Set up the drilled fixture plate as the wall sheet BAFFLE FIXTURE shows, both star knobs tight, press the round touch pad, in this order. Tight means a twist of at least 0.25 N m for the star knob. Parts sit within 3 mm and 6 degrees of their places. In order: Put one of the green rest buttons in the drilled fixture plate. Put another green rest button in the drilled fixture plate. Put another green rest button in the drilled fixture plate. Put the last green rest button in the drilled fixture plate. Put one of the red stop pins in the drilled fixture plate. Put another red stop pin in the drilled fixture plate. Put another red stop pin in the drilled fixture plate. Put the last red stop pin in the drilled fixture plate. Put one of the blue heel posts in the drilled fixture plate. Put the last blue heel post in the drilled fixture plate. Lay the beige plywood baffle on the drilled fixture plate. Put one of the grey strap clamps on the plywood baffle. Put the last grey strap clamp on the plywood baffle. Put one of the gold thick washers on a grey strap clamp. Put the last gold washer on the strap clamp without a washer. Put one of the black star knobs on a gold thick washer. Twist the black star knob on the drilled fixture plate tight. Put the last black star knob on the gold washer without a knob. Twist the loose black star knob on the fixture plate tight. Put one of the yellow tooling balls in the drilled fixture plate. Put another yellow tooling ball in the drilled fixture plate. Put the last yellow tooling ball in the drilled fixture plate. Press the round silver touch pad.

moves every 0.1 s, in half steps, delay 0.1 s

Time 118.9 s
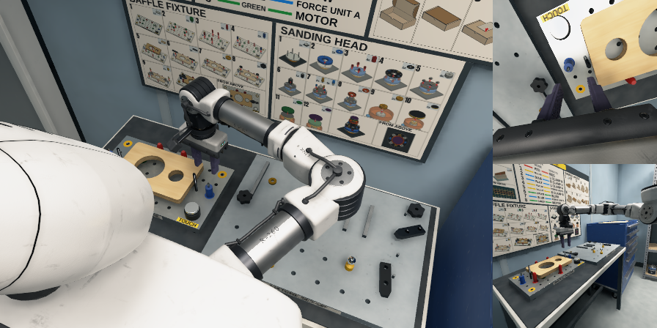C548 R476693419500600501416500554041e537633355

R605500469498516500500
R607500467500518500500
R607502469500518500500
R607502471500518498500
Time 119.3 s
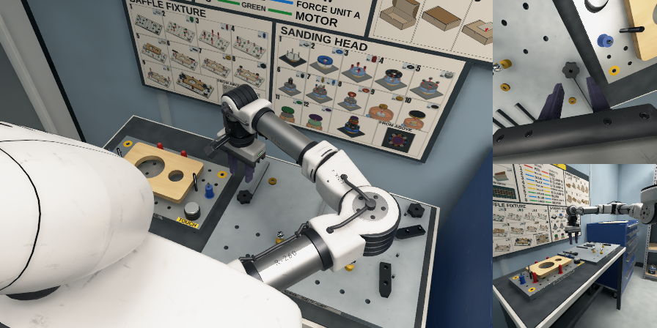C548 R498693412500600501423499564038e546634338

R607502471500518498500
R609500469500518500500
R609498469498518500500
R611498471498518500500
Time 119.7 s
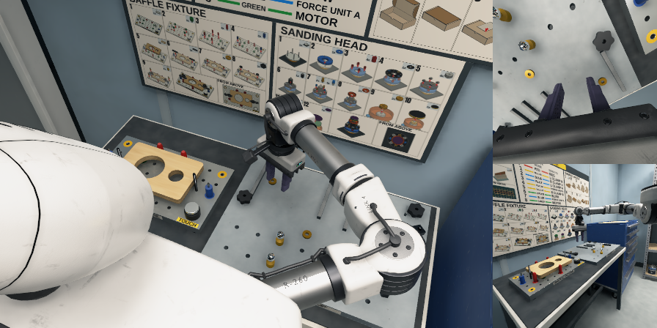C548 R521693406500600501432499574038e552634322

R611498471500518498500
R611500469500518498500
R607500469500518498500
R605500469500518500500
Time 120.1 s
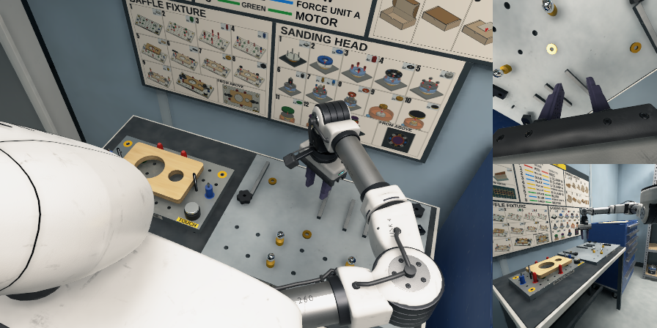C548 R544693399500600500443500582038e554635311

R605500469500518500500
R607500467500518500500
R607502467500516498500
R607504467500516498500
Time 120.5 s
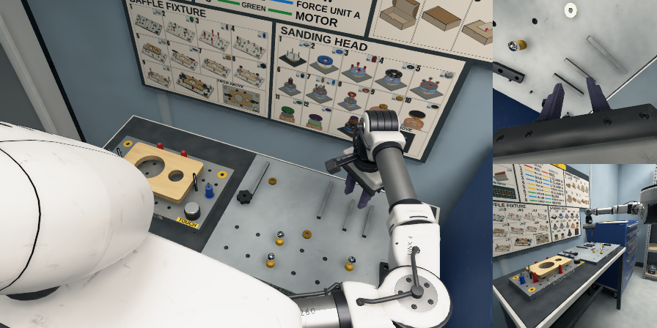C548 R567693393500600500454500589038e554635304

R607508469500516500500
R607512471500514500500
R597520475500512498500
R581528480500512498500
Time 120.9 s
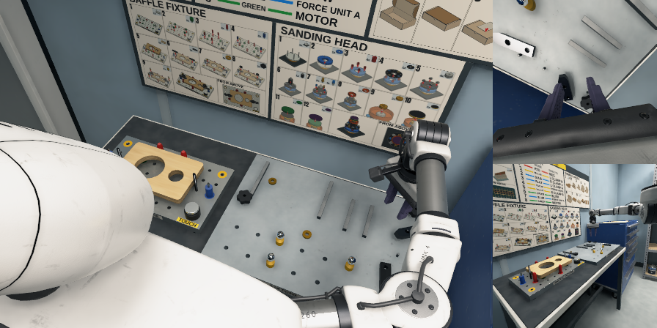C548 R589695386499600500463500593038e555637302

R562536484500510498500
R538542491500506498500
R518542498500504498500
R506532500
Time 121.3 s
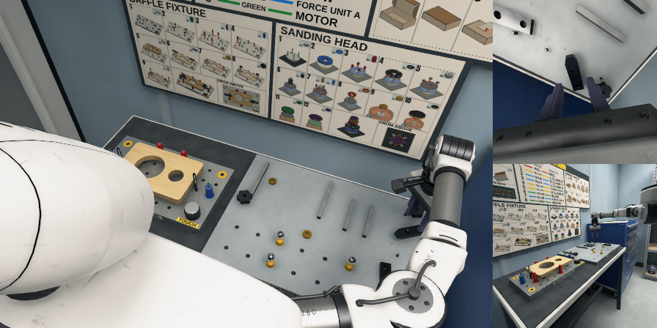C548 R600702383500600500469500595038e555641305

R502520500
R500508500
hold
hold
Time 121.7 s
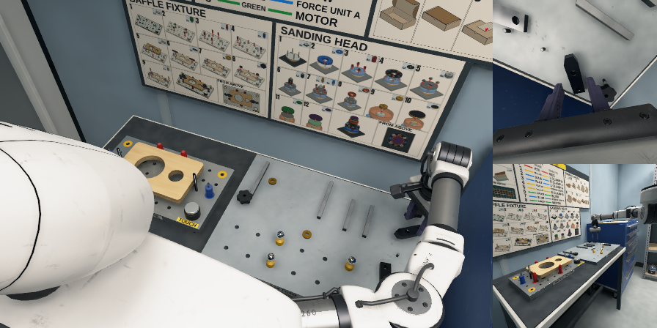C548 R601706383501600500470500595038e555644305

hold
R504508502498500508500
R504516504496498516500
R500520502494498518500
R496518500494498518500
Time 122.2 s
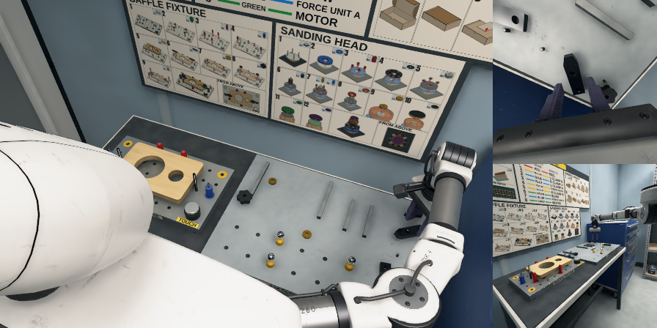C548 R601708383495600499469500595038e555645309

R494518498494500516500
R492518498494500516500
R492518498496500510500
R494516500
